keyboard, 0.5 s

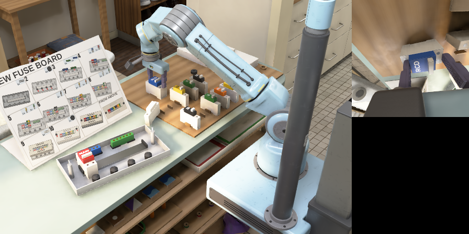R -102 878 1444, 0 100 0, 73 1 -69, 60. Base. Camera 948, -1 59 81, 100 1 0

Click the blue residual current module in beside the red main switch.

> x53
